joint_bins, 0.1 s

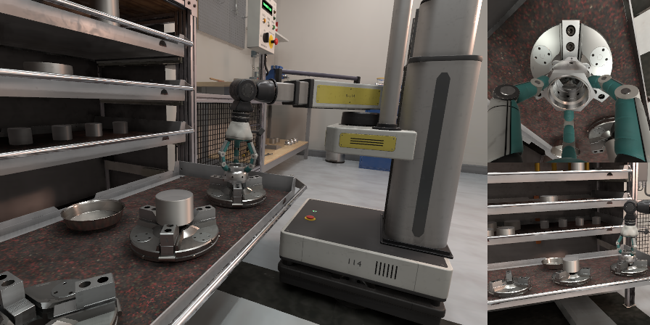R joints -51 32 54 -3 -88 -68, 394 403 117, 6 1 -100, -50 87 -2, 65, tips 0 -41 146, 35 21 146, -34 20 146. Torso joints 296. Camera -20 1230 328, 41 -89 -21, -90 -43 3

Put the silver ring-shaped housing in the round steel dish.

128 128 128 128 128 128 90 128 128 128 128 128 128 128 128 128 133
